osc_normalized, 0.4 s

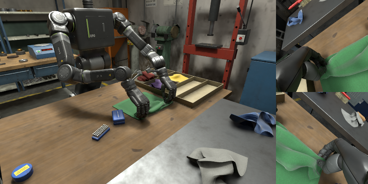R 571 -109 832, -5 6 -100, 100 6 -5, 3, tips 18 41 122, 24 59 126, 3 60 127, -12 52 122, -28 53 109. L 573 96 831, -6 -7 -100, -100 5 5, 0, tips 17 -43 122, 24 -58 126, 4 -57 125, -13 -52 122, -28 -54 109. Base. Camera 1051 -616 1272, -64 64 -42, 71 70 -2

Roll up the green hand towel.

[0.000, 0.000, 0.000, 0.000, 0.000, 0.000, 0.92, -0.021, -0.187, 0.084, 0.008, 0.119, 0.044, -0.003, 0.068, 0.026, 0.002, 0.049, 0.000, 0.006, 0.042, -0.003, 0.000, 0.000, 0.000, 0.000, 0.000, 0.000, 0.92, -0.023, 0.198, 0.085, 0.003, -0.119, 0.039, -0.003, -0.072, 0.024, 0.000, -0.049, 0.000, 0.002, -0.044, 0.000, 0.000, 0.000, 0.000]
